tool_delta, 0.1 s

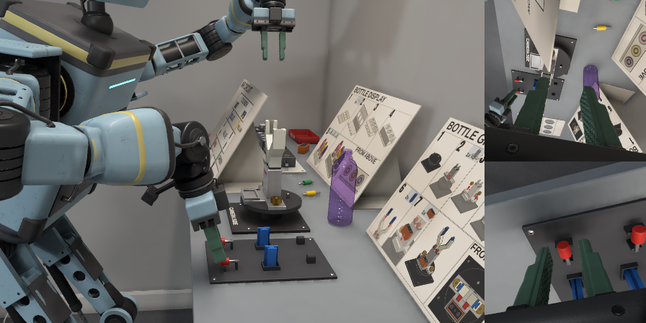R -31 381 737, 31 95 4, -13 0 99, 28. L 85 61 1235, 4 93 -37, 100 0 10, 33. Base. Camera 425, 1 28 96, 100 -3 0

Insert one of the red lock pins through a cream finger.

R500500506 L500500500 B500500500
